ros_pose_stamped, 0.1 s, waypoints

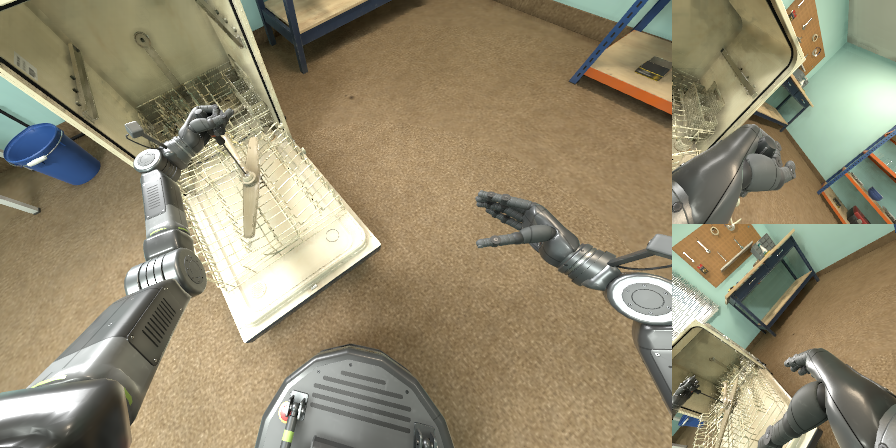R 560 -192 374, 10 97 -23, 98 -14 -15, 96, tips 15 -12 123, 21 106 124, 4 106 125, -13 107 122, -28 104 102. L 759 419 422, 42 -90 -6, -90 -42 -9, 0, tips 23 -49 121, 21 -39 67, 5 -36 67, -8 -31 66, -17 -29 64. Camera 324 16 803, 39 17 -90, 18 -98 -11
right_pose: {position: {x: 0.5604, y: -0.1920, z: 0.3745}, orientation: {x: -0.623, y: -0.478, z: -0.427, w: 0.448}}
right_gripper: {position: 0.0960}
right_thumb: {thumb_x: 0.0150, thumb_y: -0.0120, thumb_z: 0.1231}
right_index: {index_x: 0.0211, index_y: 0.1057, index_z: 0.1242}
right_middle: {middle_x: 0.0040, middle_y: 0.1062, middle_z: 0.1253}
right_ring: {ring_x: -0.0125, ring_y: 0.1067, ring_z: 0.1216}
right_little: {little_x: -0.0281, little_y: 0.1044, little_z: 0.1022}
left_pose: {position: {x: 0.7588, y: 0.4192, z: 0.4220}, orientation: {x: 0.597, y: -0.419, z: 0.593, w: 0.341}}
left_gripper: {position: 0.0000}
left_thumb: {thumb_x: 0.0233, thumb_y: -0.0489, thumb_z: 0.1208}
left_index: {index_x: 0.0209, index_y: -0.0391, index_z: 0.0668}
left_middle: {middle_x: 0.0054, middle_y: -0.0363, middle_z: 0.0670}
left_ring: {ring_x: -0.0083, ring_y: -0.0313, ring_z: 0.0661}
left_little: {little_x: -0.0172, little_y: -0.0287, little_z: 0.0637}

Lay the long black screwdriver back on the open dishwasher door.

right_pose: {position: {x: 0.5613, y: -0.1904, z: 0.3750}, orientation: {x: -0.627, y: -0.479, z: -0.423, w: 0.445}}
right_thumb: {thumb_x: 0.0149, thumb_y: -0.0119, thumb_z: 0.1231}
right_index: {index_x: 0.0211, index_y: 0.1056, index_z: 0.1243}
right_middle: {middle_x: 0.0039, middle_y: 0.1062, middle_z: 0.1253}
right_ring: {ring_x: -0.0126, ring_y: 0.1067, ring_z: 0.1216}
right_little: {little_x: -0.0282, little_y: 0.1043, little_z: 0.1022}
left_pose: {position: {x: 0.7554, y: 0.4189, z: 0.4064}, orientation: {x: 0.589, y: -0.416, z: 0.598, w: 0.350}}
left_thumb: {thumb_x: 0.0228, thumb_y: -0.0538, thumb_z: 0.1192}
left_index: {index_x: 0.0225, index_y: -0.0401, index_z: 0.0608}
left_middle: {middle_x: 0.0044, middle_y: -0.0377, middle_z: 0.0598}
left_ring: {ring_x: -0.0095, ring_y: -0.0314, ring_z: 0.0651}
left_little: {little_x: -0.0152, little_y: -0.0297, little_z: 0.0602}
